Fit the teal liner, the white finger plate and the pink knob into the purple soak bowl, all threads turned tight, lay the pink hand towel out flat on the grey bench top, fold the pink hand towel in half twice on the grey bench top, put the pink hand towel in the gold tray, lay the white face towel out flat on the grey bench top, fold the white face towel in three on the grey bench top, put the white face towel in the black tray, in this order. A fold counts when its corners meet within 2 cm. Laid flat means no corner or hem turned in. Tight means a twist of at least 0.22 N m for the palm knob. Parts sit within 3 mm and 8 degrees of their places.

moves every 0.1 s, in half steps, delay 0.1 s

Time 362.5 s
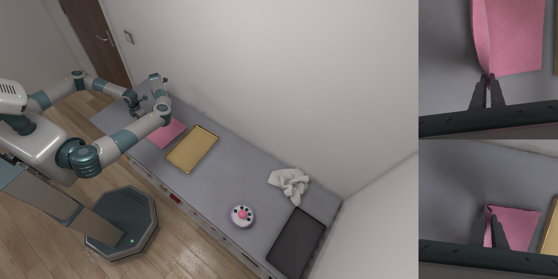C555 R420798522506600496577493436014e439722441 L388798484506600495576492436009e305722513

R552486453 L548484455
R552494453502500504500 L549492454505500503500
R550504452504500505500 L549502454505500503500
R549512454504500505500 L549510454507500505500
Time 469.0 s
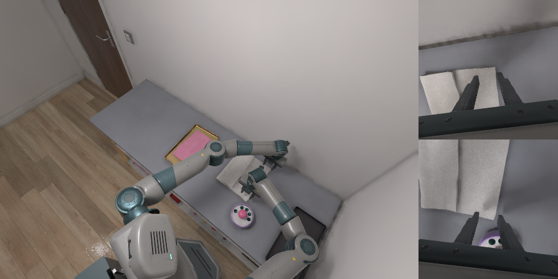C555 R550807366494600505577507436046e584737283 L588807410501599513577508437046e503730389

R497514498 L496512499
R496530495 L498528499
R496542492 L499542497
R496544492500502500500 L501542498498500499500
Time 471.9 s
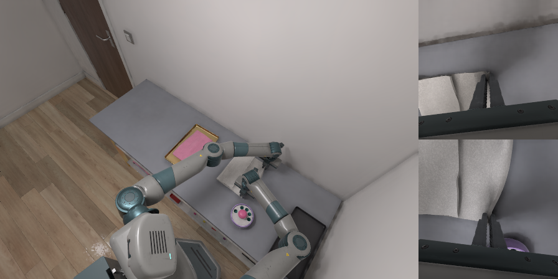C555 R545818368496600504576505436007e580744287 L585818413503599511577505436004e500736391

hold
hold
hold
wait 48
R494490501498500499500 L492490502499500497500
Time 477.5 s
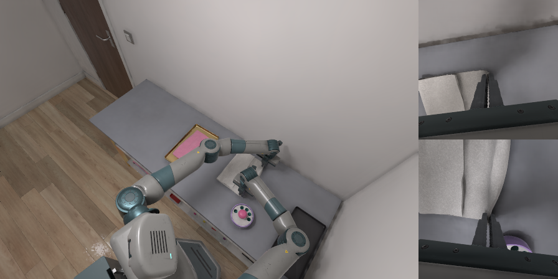C555 R543814370499600501576501436007e578740292 L582814416506599509577501436004e494734398

R468454524494500491500 L463456525491502492500
R467460526494500491500 L459460528493502493500
R463466528493500493500 L459464528493502493500
R461472531494500491500 L457470531493500493500
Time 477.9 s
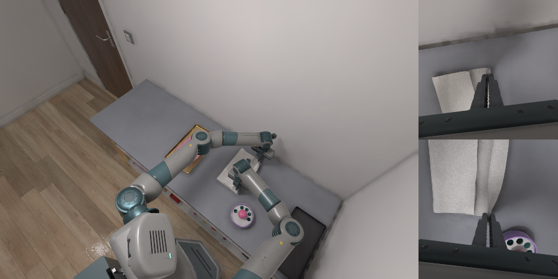C555 R537806375504600497576495436005e572735300 L576807421511599505576495435004e484731408

R460478533494500491500 L454476534493500493500
R456482535496500492500 L453482536493500493500
R454486534494500491500 L452488535493502493500
R454496534494500491500 L453496536493502493500
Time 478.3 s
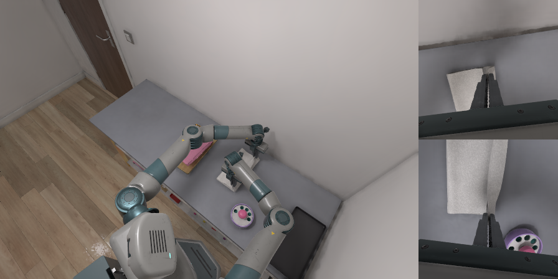C555 R530803381509599494576489436005e563732310 L568803427515599501576489435004e473731415

R456504532494500491500 L454504534494502491500
R458514532494500491500 L456512535492502490500
R462522527494500491500 L457520531492500490500
R468526522495500489500 L463528525491500492500
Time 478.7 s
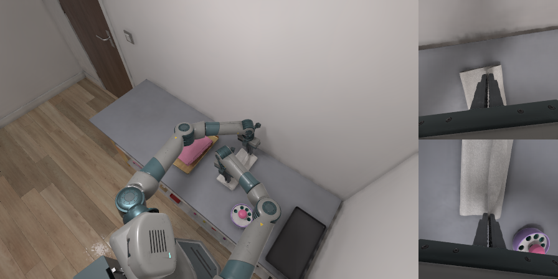C555 R522806387514598489575482436005e552732319 L560805434520598497574482435004e462733420

R476528517495500489500 L471532521493500493500
R484526513496500492500 L481528514495502494500
R488522506496500495500 L488524506495502494500
R493512503 L493512503
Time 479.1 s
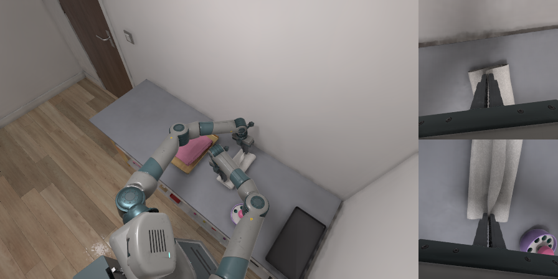C555 R519811390519597486574477437005e543734323 L556811437524597493573477436004e457737421

R497504498499498497500
R499500497
hold
hold
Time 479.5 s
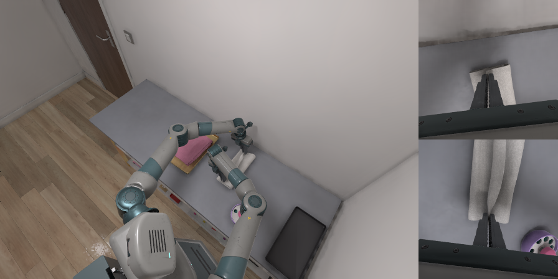C555 R518811390520597486574476438005e542734324 L556812438525596492573476436004e456738422

L499498497
hold
R501498496 L501498496
R502498494 L505498493
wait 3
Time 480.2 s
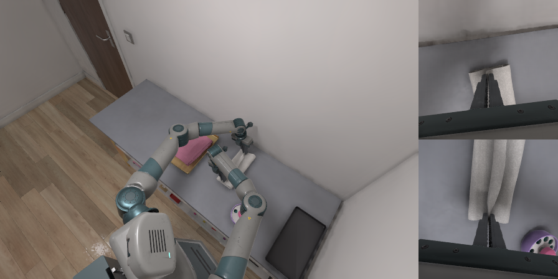C555 R519812390520597486574476438005e543734324 L556812437525597492573476436004e457738421

hold
R496498499 L498496499
R493498503
R489498505 L498496499
R489498505500500500514 L497496498500500500514
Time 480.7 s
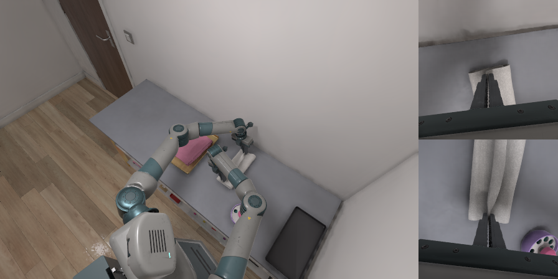C555 R518812391520597486574476438005e542734324 L556812437525597492573476436004e457738421

R487500505503500502513 L493498503503500502513
R485500507505500506523 L489498505505498506512
R485500507509500508500 L487500508509498508500
R487500508508500510521 L487498508509498508514
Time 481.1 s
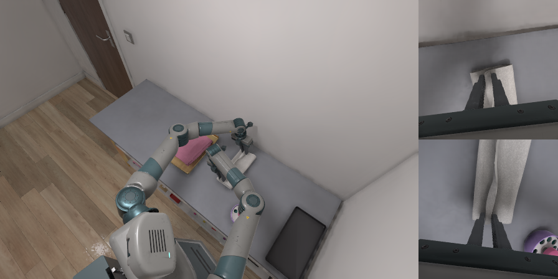C555 R516812392518598488575478437031e541735324 L555812439523597494574479436030e457737421

R487500508508500510500 L484498509509500508500
R486500510508500510513 L484498509508498510513
R486500510510500510500 L483498507508498510500
R487500508510500510512 L485496507508498510513
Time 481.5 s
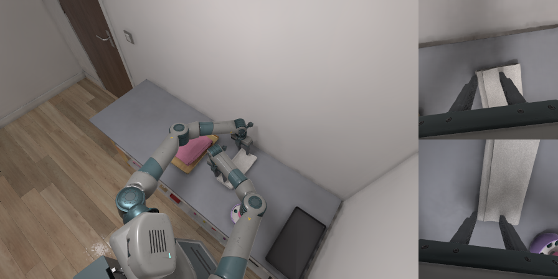C555 R513812394512599492576486436056e543736323 L552812440517598499575486436055e458736421

R487500508510500510500 L484494509509500508500
R488498506508500510500 L487494508509500508500
R489496505 L489494505507500507500
hold
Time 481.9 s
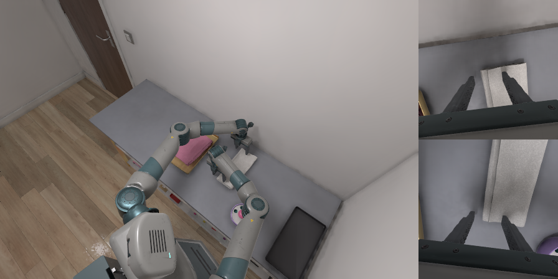C555 R511813396506600497576494436068e545737322 L550812442512599504576493435068e459734421

R498498499
L499498497
hold
R501498496500500500503 L499498497500500500503
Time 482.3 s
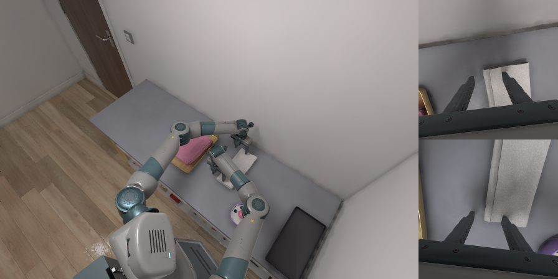C555 R511812396505600498576494436068e545737322 L550812443511599505576495435068e459734421

R501500496 L501500496498500499500
R503502495499500497496 L502502494498500499492
R505504493 L505504493498500496500
R507506493498500496494 L505506493496500495500
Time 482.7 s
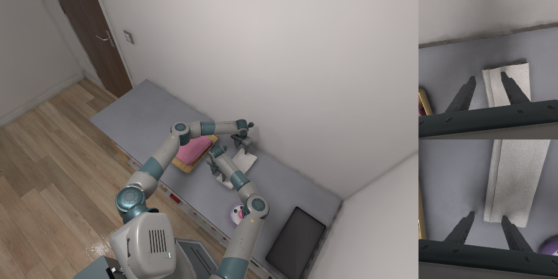C555 R511813396506600497576493436066e545737322 L550812442512599504576493435063e459734421

R508506491496500495500 L505506493496500495500
R508506491496500495497 L503506492496500495495
R507506490 L503506492
R507508490499500497497 L503508492497500498497
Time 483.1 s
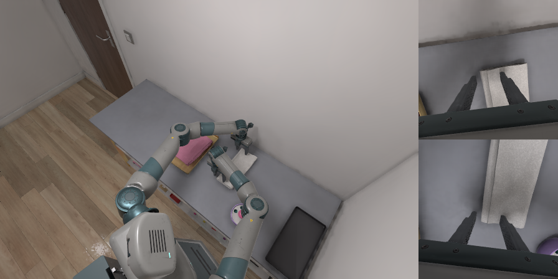C555 R513815395509600495576490436059e544738322 L551814442515599501576490436058e458736421

R506510492 L505510493498500499500
R506512492500500500500 L505512493500500500500
R503510495501500503500 L503510495502500501500
L503506495503500502500
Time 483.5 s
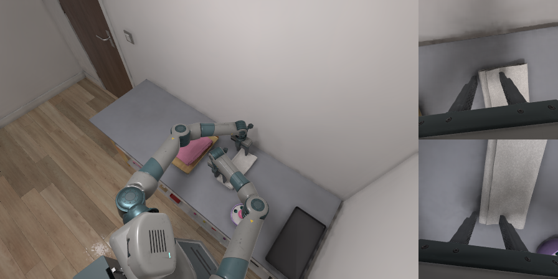C555 R514817394509599495576490436056e545739321 L552816441515599501576489436055e459737420

R499502497
R499500497502500501503 L501500496502500501503
R499500497502500501503 L498500499500500500503
R501500498500500500496 L498500499500500500496
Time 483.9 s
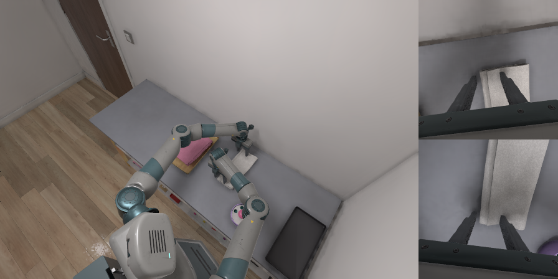C555 R514817394508600496576491436059e546739321 L552817441514599502576490436058e460737420

hold
hold
R499498497
hold
hold
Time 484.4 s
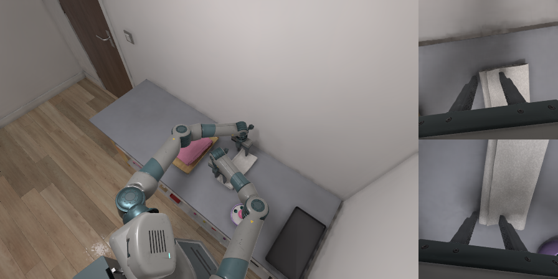C555 R514817394508600495576490436055e545739321 L552817441514599501576490435054e460737420

hold
R498498499500500500496 L498498499500500500496
R497498501501500498492 L496498499500500500492
R494498501 L494500501
R494500501499500497496 L494500501499500497496
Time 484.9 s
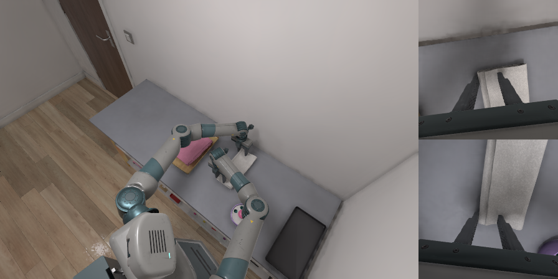C555 R514817394509599495576490436047e545739322 L552817441514599501576490436047e460737420

R494498501 L494498501
R494498501498500499496 L494498501498500499496
R494498501498500499500 L496498499498500499500
R494500501498500499500 L496500499
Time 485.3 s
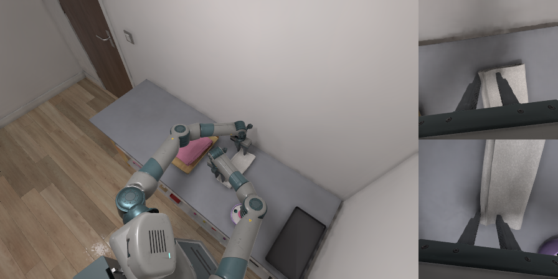C555 R513817395510599494576489436039e543739323 L551817442515599500576488436039e458738421

hold
hold
L498498499500500500500
hold
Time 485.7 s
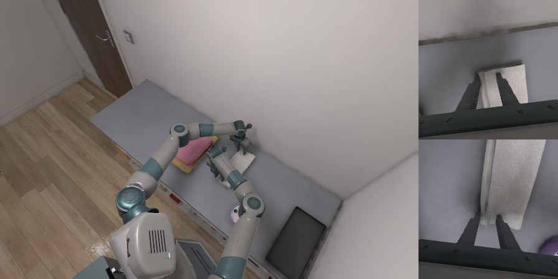C555 R512817395511599494576488436039e541739323 L551817442516599500576487436039e458738421

hold
R497498501502500501506 L497498501502500501506
R496498502504500505513 L494498501505500503513
R493498503509500511500 L492496504509500511500
R493496503515500517500 L493494503515498517500
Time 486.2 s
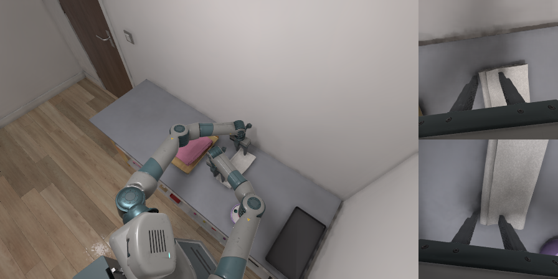C555 R512817396508600495576491436052e543739323 L550817443514599502576490436052e458737421

R494492501518500523500 L494492501518498523500
R498490499522498525495 L497492498520496524495
R501492496520498524500 L498492496520498524500
R502494494516500519494 L502492494516498519494
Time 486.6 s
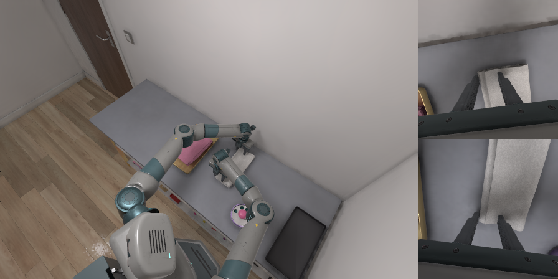C555 R511816396495600507577508436047e553742316 L549816443501599512577507437047e466735418

R503496492509500511500 L505492493511498512500
R503500492505500506494 L506496495505498506494
R506500492 L507498493
R506500492501500503494 L507500493502500501494
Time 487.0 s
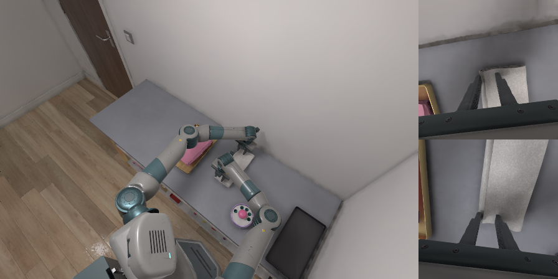C555 R512816396490599512576515437035e557744312 L550815442495598517577515438035e471734416

R506500492 L507500490503500502500
R506500492501500503494 L507500490503500502494
R506500492504500505500 L507498490504500505500
R508502491505500506496 L506498492505500506496
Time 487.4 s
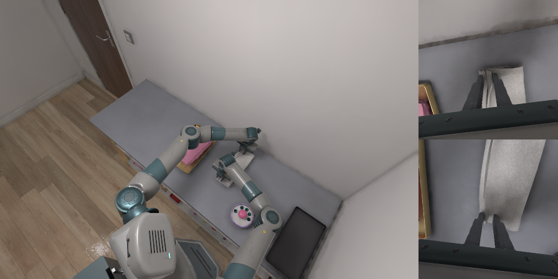C555 R513815395488599512576517437023e559744310 L551815441493598519577517438023e473733414

R507502493505500506500 L506500492
R507502493504500505497 L505500493
R503502495503500502490 L502500494502500501500
L501500496
